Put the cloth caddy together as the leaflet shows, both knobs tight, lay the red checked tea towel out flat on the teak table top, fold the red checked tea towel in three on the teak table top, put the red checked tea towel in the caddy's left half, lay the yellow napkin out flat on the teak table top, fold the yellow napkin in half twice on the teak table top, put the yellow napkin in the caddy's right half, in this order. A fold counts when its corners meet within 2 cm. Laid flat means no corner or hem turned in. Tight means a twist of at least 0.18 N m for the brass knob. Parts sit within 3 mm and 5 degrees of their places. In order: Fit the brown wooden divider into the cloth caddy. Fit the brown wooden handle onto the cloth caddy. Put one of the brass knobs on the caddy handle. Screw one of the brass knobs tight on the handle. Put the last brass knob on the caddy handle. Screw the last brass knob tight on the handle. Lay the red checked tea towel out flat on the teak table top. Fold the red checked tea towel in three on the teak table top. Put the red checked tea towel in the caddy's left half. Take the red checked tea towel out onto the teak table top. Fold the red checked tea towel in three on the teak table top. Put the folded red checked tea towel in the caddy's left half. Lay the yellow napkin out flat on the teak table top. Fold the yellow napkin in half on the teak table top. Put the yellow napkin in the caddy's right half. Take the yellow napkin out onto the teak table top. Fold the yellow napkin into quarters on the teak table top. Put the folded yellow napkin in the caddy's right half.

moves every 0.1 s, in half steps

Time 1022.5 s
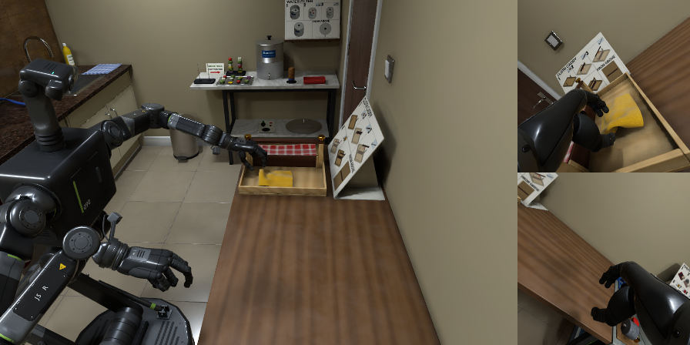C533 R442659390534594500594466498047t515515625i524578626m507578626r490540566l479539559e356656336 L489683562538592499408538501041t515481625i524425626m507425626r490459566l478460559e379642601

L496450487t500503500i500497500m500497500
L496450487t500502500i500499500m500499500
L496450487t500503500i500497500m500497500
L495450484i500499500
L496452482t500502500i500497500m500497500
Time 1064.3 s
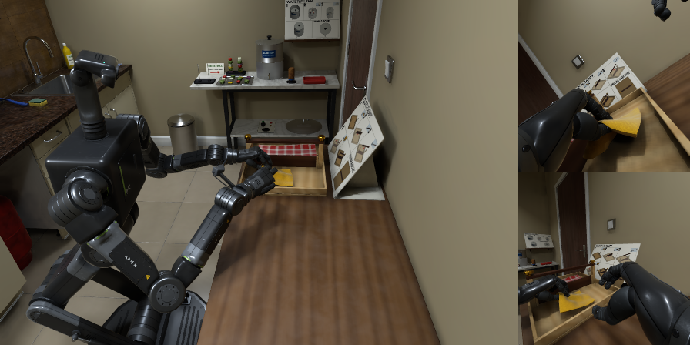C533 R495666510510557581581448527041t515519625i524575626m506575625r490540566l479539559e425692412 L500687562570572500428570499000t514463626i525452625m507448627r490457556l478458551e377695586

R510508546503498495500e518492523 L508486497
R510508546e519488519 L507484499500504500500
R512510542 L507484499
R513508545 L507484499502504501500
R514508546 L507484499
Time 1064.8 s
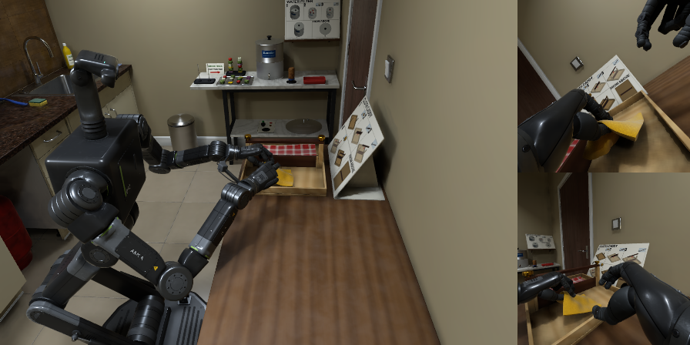C533 R498669522510556582580446527041t515519625i524575626m506575625r490540566l479539559e429690419 L502684562569572498428569501000t514463626i525452625m507448627r490457556l478458551e380692590

R515508544 L508486497499504502500
R515508540 L508486497
R515508537 L506486497500502500500
R513506532 L505488498500502500500
R508504524 L504490497
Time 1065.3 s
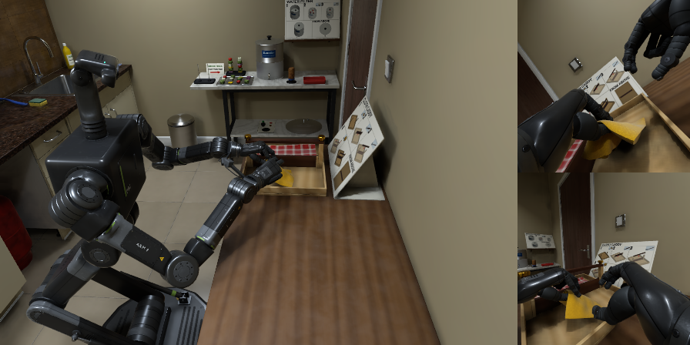C533 R502671532510557582580447527041t515519625i524575626m506575625r490540566l479539559e431689428 L504681562569572496428569502000t514463626i525452625m507448627r490457556l478458551e383690593

R506502514 L503492499500502500500
hold
hold
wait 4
L497496496
hold
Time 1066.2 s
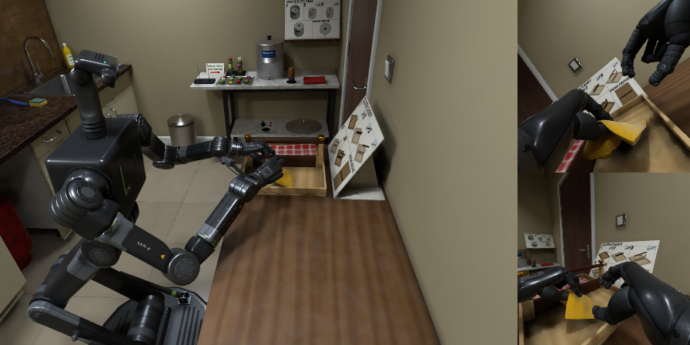C533 R502672533510556582580446527041t515519625i524575626m506575625r490540566l479539559e432688430 L504681562569572496428569503000t514463626i525452625m507448627r490457556l478458551e384689594

hold
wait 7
R491498495499500497500 L494498499
R484498492 L489496499
R475498487499502493500 L484496501501500498500
R468500483498502490500 L478496502
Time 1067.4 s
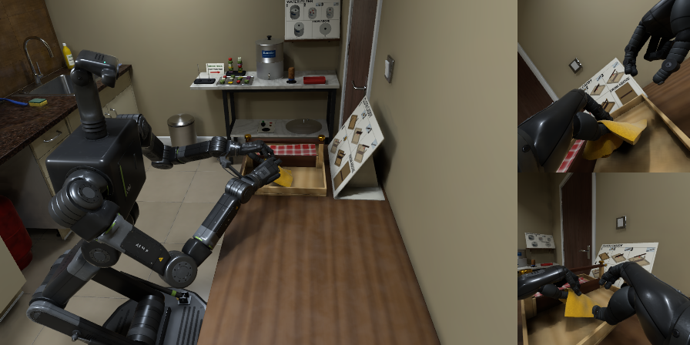C533 R499672532513557581578444527041t515519625i524575626m506575625r490540566l479539559e430690429 L502680562569572496428569503000t514463626i525452625m507448627r490457556l478458551e382689594

R461500484499500488500 L472496501501498498500
R458500485499500488500 L470496500501498498500e470500502
R458500485498500487500 L470496500502498496500
R460498486498500487500 L470498500
R460498490498500487500 L470498500
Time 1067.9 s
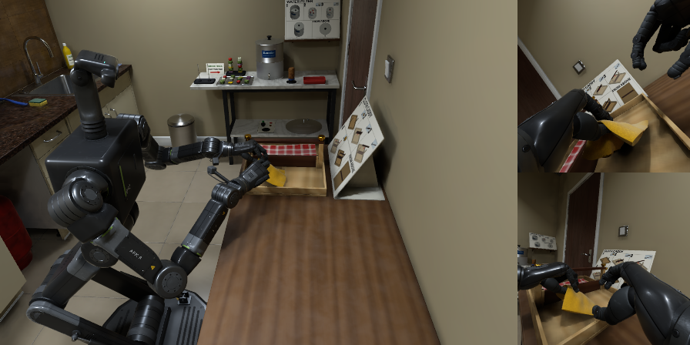C533 R490672528519556580572436527041t515519625i524575626m506575625r490540566l479539559e422696426 L495680563571571497429571503000t514463626i525452625m507448627r490457556l478458551e375689593

R462500491498500487500 L470500500499498497500
R463502494498500486500 L470498500
R464502495500500487500 L472500501499500497500
R465504498499502488500 L472500501502500496500
R467504499498502487500 L470502502502500496500
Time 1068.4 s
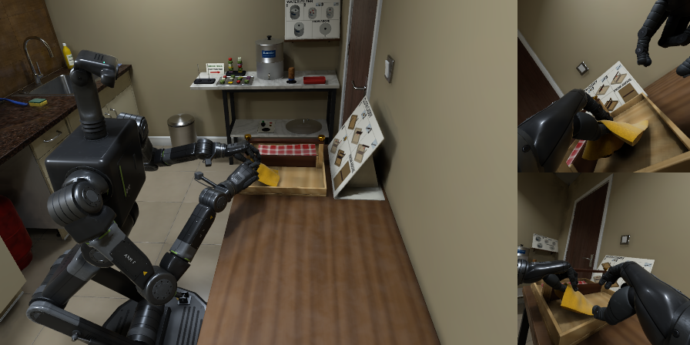C533 R481672527526555579565429528041t515519625i524575626m506575625r490540566l479539559e414700424 L488680563572569498431572502000t514463626i525452625m507448627r490457556l478458551e366690592

R467504503498500487500 L470500502500500496500
R468504506498500486500 L470502502
R469508508498500486500 L472502501499500497500
R470508509499500484500 L472502501499500497500
R470510509499500484500 L474504502500500496500
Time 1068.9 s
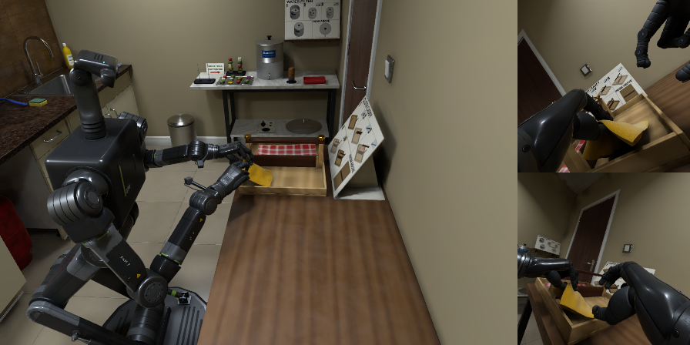C533 R473674529533552578555422529041t515519625i524575626m506575625r490540566l479539559e406704425 L480681564574567497433574502000t514463626i525452625m507448627r490457556l478458551e357689590

R469512511499500484500 L474506502500500496500
R470516514500500487500 L475508500500500496500
R472518515500500487500 L475512500500500496500
R473520517498500486500 L477516501500500496500
R473520517499500484500 L479518501500500496500
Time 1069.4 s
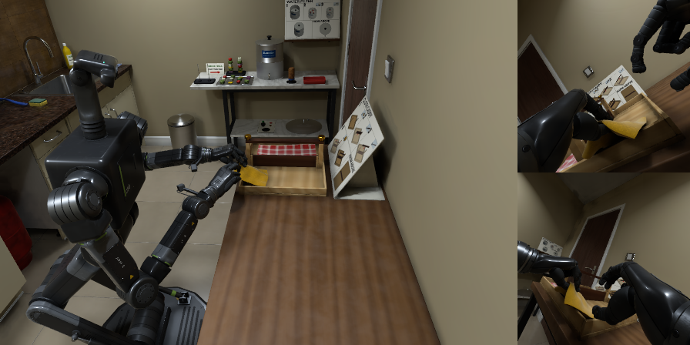C533 R466678533540548578545416529041t515519625i524575626m506575625r490540566l479539559e398707427 L474684565577564497436577502000t514463626i525452625m507448627r490457556l478458551e347689585

R474522520499500484500 L479520501500500496500
R476524524499500484500 L478518502500500496500
R479522523498500486500 L479516501500500496500
R480522521499500488500 L482514500500500496500
R485516517500500491500 L488514498
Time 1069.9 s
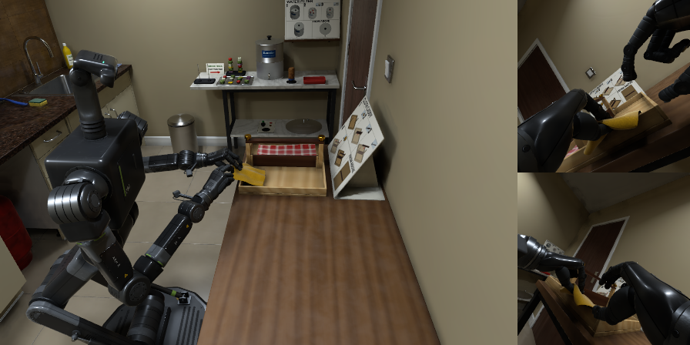C533 R460684539546543578534411530041t515519625i524575626m506575625r490540566l479539559e391708431 L469688565580560497440580502000t514463626i525452625m507448627r490457556l478458551e340689579

R491512513499500493500 L492510498501500498500
L496506498
hold
R501500498
hold
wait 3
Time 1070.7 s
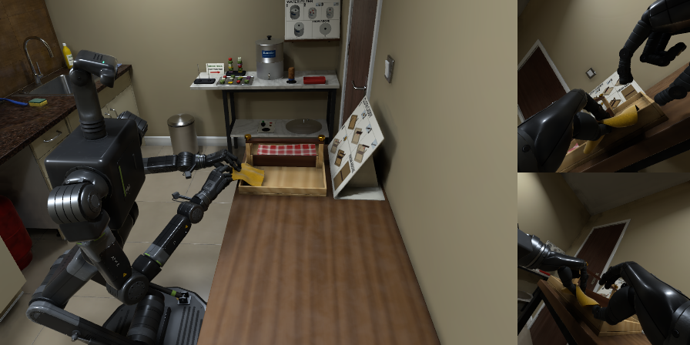C533 R459685540547543577532410530041t515519625i524575626m506575625r490540566l479539559e389708432 L468689565580560497440580502000t514463626i525452625m507448627r490457556l478458551e338689577

R505500498 L505500498
hold
hold
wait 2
R504504502503498499500
R506512505504496497500i500499500m500499500
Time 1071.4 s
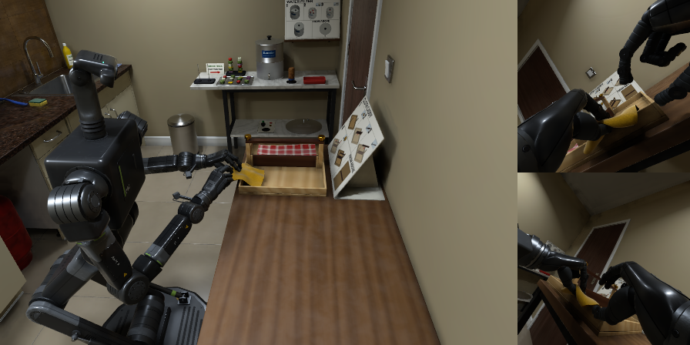C533 R459685541547542578531410530041t515519625i524575626m506575625r490540566l479539559e389708432 L468689565580560497440580502000t514463626i524452625m507448627r490457556l478458551e338689577

R508518506504496497500
R508518506502496496500t500502500
R508516506502496496500t500501500
R508518506504496497500t500501500i500499500m500499500
R508518506504496497500
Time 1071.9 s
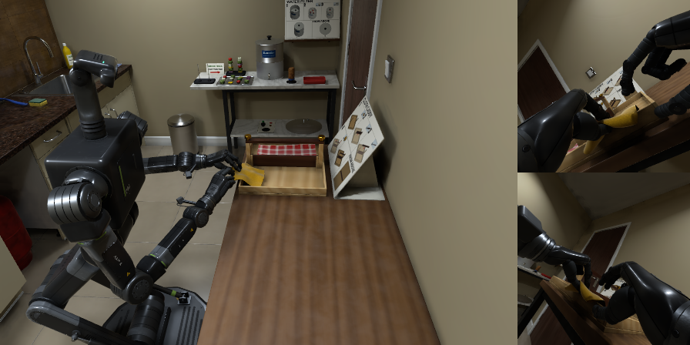C533 R461689543545539580528408529039t515520625i524574626m506574625r490540566l479539559e392708432 L468689565580560497440580502000t514463626i524452625m507448627r490457556l478458551e338689577

R509516509504496497500t500501500
R512512515i500499500m500499500
R518510521500498500500t500502500i500498500m500498500
R522508523500498500500t500505499i500497499m500498499r500500499
R522508523500498500500t500502500i500498500m500498500r501500500
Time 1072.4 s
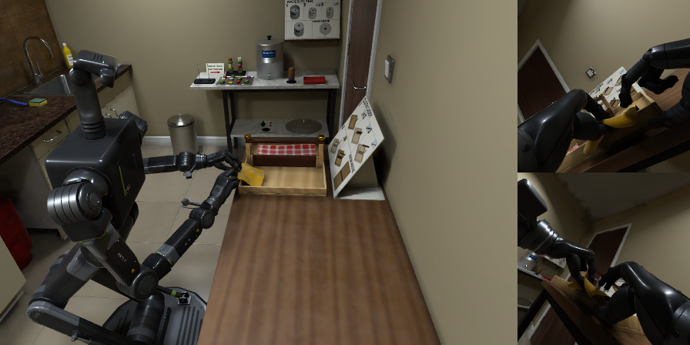C533 R464693547544537582526408528035t515522624i524572625m506572625r490540566l479539559e397707435 L468689565580560497440580502000t514463626i524452625m507448627r490457556l478458551e338689577

R518506521500498500500t500504500i500498500m500498500r500500499
R515500519t500501500r500500501
R513498518t500504500m500498500r499500500
R511494517t500500499m499500500e518494514
R510492507t500504499i500498499m500498499r500500499
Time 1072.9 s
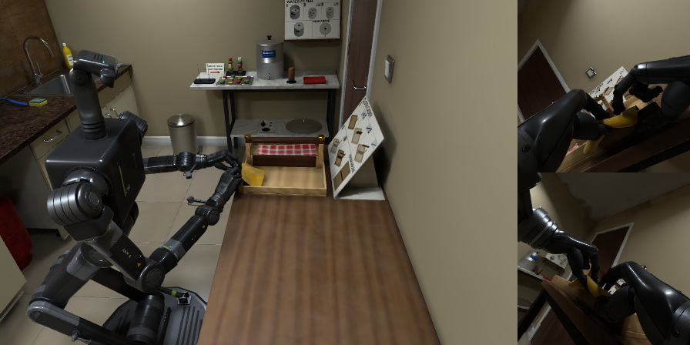C533 R467693553543537582525408528029t515526624i524570625m506569625r490540566l479539559e401705439 L468689565580560497440580502000t514463626i524452625m507448627r490457556l478458551e338689577

R504490500t500500501i500498500m500498500r501500500
R503488495t500503500i500499500
R502488496t500499501
R502492496t500499500i500499500
Rr499500500
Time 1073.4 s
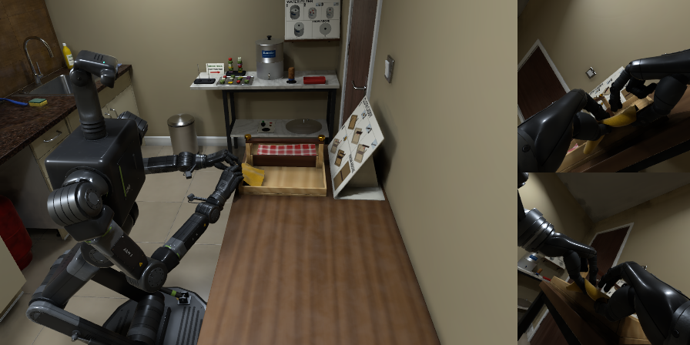C533 R468691553543537582525408529026t515527625i524568625m506567625r491540566l479539559e402705439 L468689565580560497440580502000t514463626i524452625m507448627r490457556l478458551e338689577

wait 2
Rt500501500i500501500
R503500499t500506499i500499500m500498500r500500499
R502500501t500503500r501500500
R502500501499500502500t500505500i500496500m500495500
Ri500496500m500495500r500500501
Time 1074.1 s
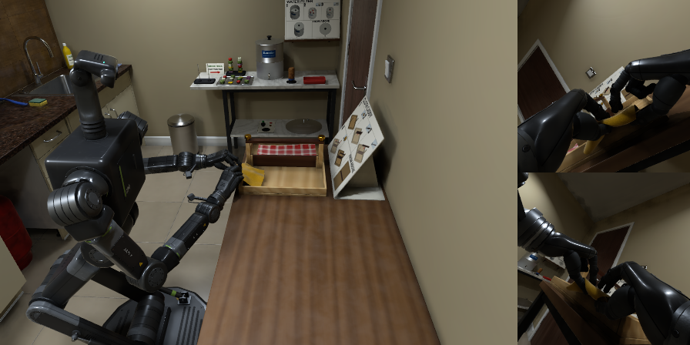C533 R468691553543538582526408529019t515531624i524565625m506564625r491540566l479539559e402705439 L468689565580560497440580502000t514463626i524452625m507448627r490457556l478458551e338689577

R501500498t500504500i500496500m500495500e506498497
Ri500496500
Rt500503499i500499500
Rt500507498i500497499m500497499r500501498l500501499
Rt501511497i499495499m500495498r500500497l501500497
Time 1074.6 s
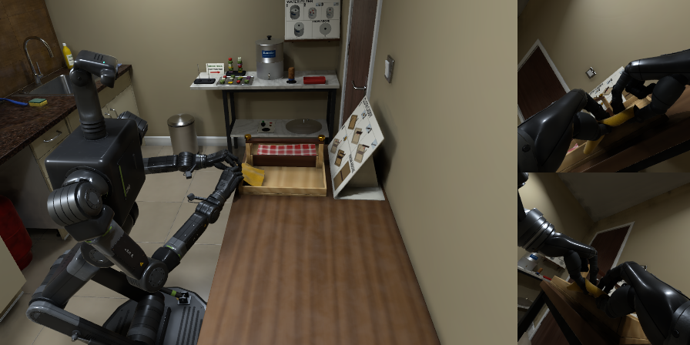C533 R468691553543538582526408529007t515537623i524560625m506559625r490540565l479539559e403705439 L468689565580560497440580502000t514463626i524452625m507448627r490457556l478458551e338689577

Rt501510497i499495499m500495498
Rt501507498m500496498r500500497l501500497
R500500496t501506498i500497499m500496499r500500497
Rr500500497l500500498
Rr500500497l500500498
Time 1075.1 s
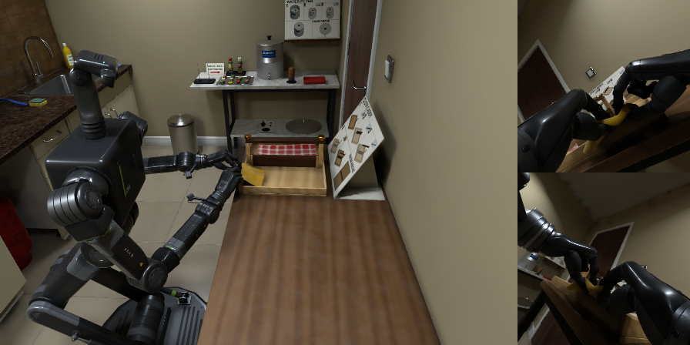C533 R468691553543538582526408529001t516542622i523558625m506557624r490540561l479539555e403705439 L468689565580560497440580502000t514463626i525452625m507448627r490457556l478458551e338689577

Ri499496499m499496498l500500498
Rr500501497l500501498
Rl500501498
Rt501507498r500501498
Rl500501499
Rr500501499l500501499
Rm500495498
Rr499501499
Rr499501499
Ri500495498
Rr500501499 L503500499
L504502500t502485495i498504498m499506496r500501502l500501501
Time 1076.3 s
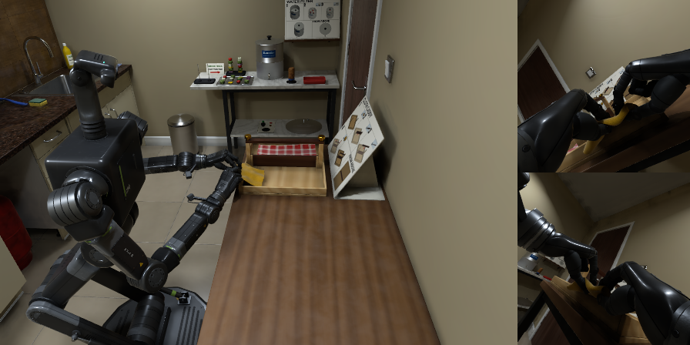C533 R468691553543538582526408529000t516542623i524558625m506557625r490542556l478541551e403705439 L468689565580560497440580502000t514463626i525452625m507448627r490457556l478458551e338689577

L504504500t502490497i499500500m499503498r500501503l501502505
Ri499496499 L506506501500498500500t501500499i500492501m500494499r500502508l501502508
L506506501t501495498i500495500m500499499r500501505
L506506501498498499500t501501499i498496498m500494499
L506504501t501498499i500493499m500499500r500500502l500500502
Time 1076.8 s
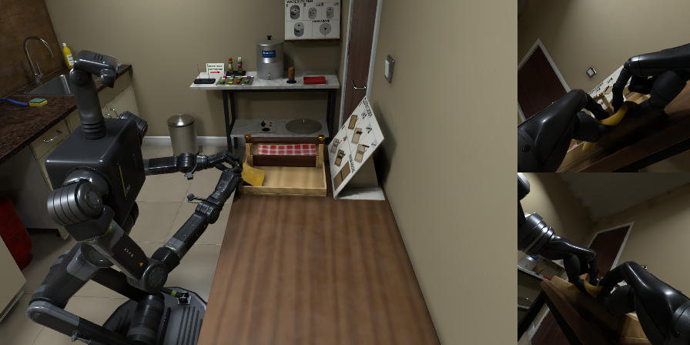C533 R468691553543538582526408529000t516542623i523557625m506557625r490543556l478541551e403705439 L469691566580560498440580501002t514463625i523448626m507445625r490459563l479460558e339690576

L506504501t501504499i500486497m500494500
L506504501500498500500t501501499i501489499m500499500r500500502
Rt501508497 L506506505500494500500t500507500i500493501m500494500r500500502
L505506512500492500500i500499502
L503506515500490500500t500510501i500496501m500491500
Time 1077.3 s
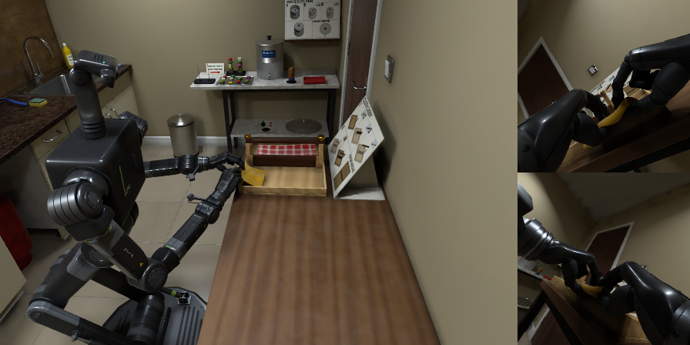C533 R468691553543538582526408529000t516542623i523557625m506557625r490543556l478541551e403705438 L470692568581559500441581498016t515468624i523435625m507438625r490459566l479461560e340692573

L505506516502490501500t500504500i501500500m500497500
L507504517502490501500t500507500i500494500m500493500
L508500520500490500500t500502500i500499500m500498500
L507498522500490500500t500504500i500497500m500496500
L507498522500490500500t500499500i500501500m500501500
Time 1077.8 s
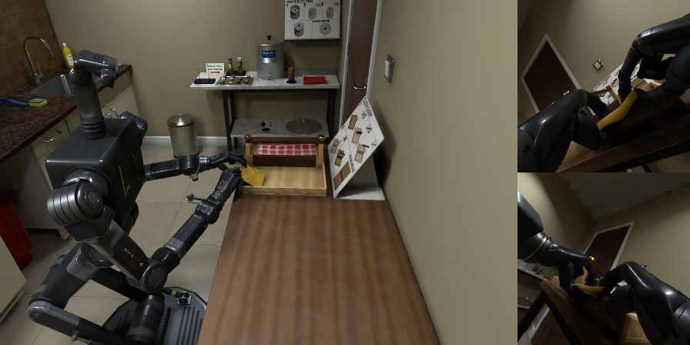C533 R468691553543538582526408529000t516542623i523557625m506557625r490543556l478541551e403705439 L471693573580559507441580493029t515475624i524431625m507431625r490459566l479461560e341695569

L504494513t500499500
L503492504t500497500i500503500m500503500
L501488498t500497500i500502500
L501490498t500492499i499504499m500503499r500500498l500500498
Lt500499500i500501500m500501500r500501500l500501500
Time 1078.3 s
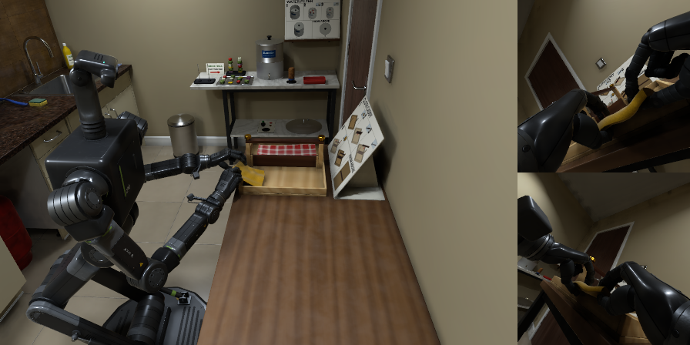C533 R468691553543538582526408529000t516542623i523557625m506557625r490543556l478541551e403705439 L471691575580559509441581492023t515471624i524434625m507434625r490459566l479461559e341695568

L501498498t500496499i500503499m500503499r500500499l500500499
Lt500502500i500500501m500500501r500500501l500500501
hold
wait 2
L502496496t500499501i500502500m500503500
L500494496t500498500i500503499m500503499
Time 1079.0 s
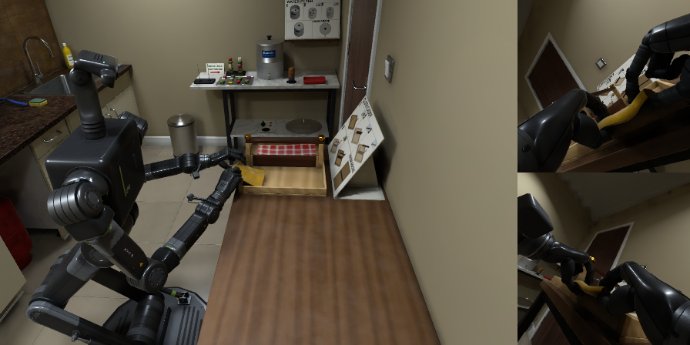C533 R468691553543538582526408529000t516542623i523557625m506557625r490543556l478541551e403705439 L471691575580559509441580492020t515471624i523436626m507436626r490460566l478461560e341695569

Lt500493498i500506498m500505498r500500498l501500498
L499496497501500503500t500497500i500503500m500503500r501500500l501500500
Lt500497500i500502500m500502500
Lt501494499i500502499m499503499r500500498l500500499
Lt501489497i499506498m499506498l500500497
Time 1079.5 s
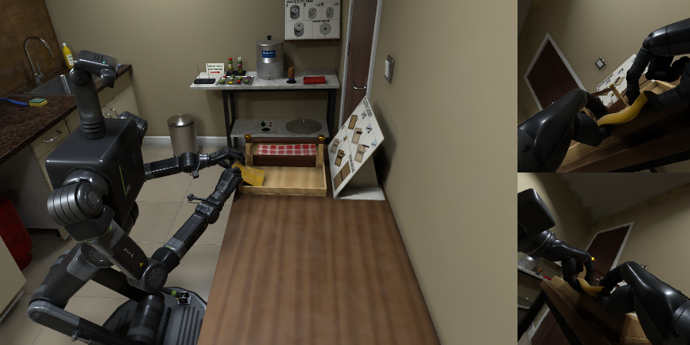C533 R468691553543538582526408529000t516542623i523557625m506557625r490543556l478541551e403705439 L471691575579560509440580492008t516464623i523441624m506441624r490460564l479461558e341695569

Lt501490497
L499498497r500500497l501500497
L499496497t500495498i500503499m500503499
Lr500500497l500499498
Lr500500497l500500498
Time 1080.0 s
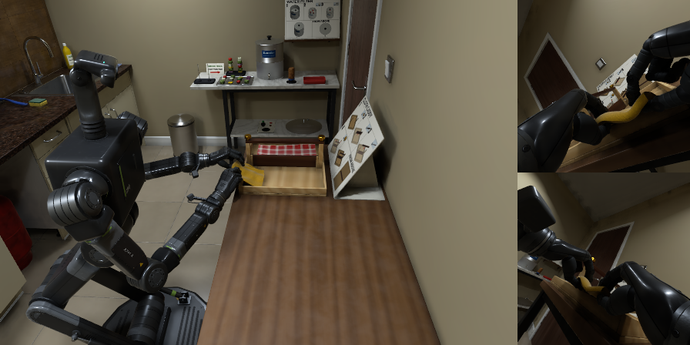C533 R468691553543538582526408529000t516542623i523557625m506557625r490543556l478541551e403705439 L471690575579560509440580492001t516460622i523444624m506444624r490460560l479460554e341695569

Lt500494498l500500498
Lr500499497l500499498
hold
Ll500499499
Lr500499499l500499499
hold
Lr499499499
Lr499499499
hold
Lr500499499
hold
Re493500505
